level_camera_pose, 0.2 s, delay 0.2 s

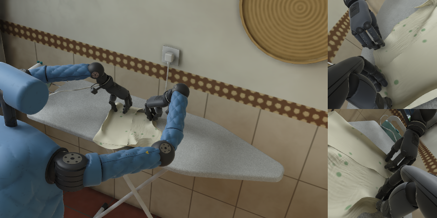R 26 1026 1429, -1 98 18, -89 -9 44, 0, tips 16 40 122, 24 54 124, 6 56 124, -13 50 121. L -124 1032 1489, 0 99 11, -100 0 1, 22, tips 17 -28 124, 25 -66 125, 6 -66 124, -14 -66 121. Camera 1930, 4 56 83, 100 -7 0
R506756607499598518411491544000t500500500i500500500m500500500r500500500 L469758622500599511400500501022t500500500i500500500m500500500r500500500

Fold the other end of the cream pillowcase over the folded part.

R506748608499598518411491544000t504523490i499484493m500491496r500499500 L469759622499599511400499501022i500500501
